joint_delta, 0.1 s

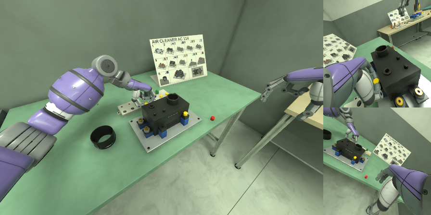R joints 113 91 -62 117 99 -71 1, 438 -348 1052, 0 0 -100, 90 44 0, 75, tips 15 2 124, 24 92 125, 6 91 125, -10 40 66. L joints 89 30 -44 84 80 -79 -13, 576 67 934, -16 -15 -98, -57 82 -3, 5, tips 18 -32 106, 18 -60 108, 6 -44 66, -10 -42 59. Torso joints 380. Base. Head 0 41. Camera 186 0 1267, 75 0 -66, 0 -100 0

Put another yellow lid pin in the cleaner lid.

R500500500500500500500501t500500500i500500500m500500500r500500500 L496500499500498503498497t500499499i500504498m500500500r500500500 B500500500
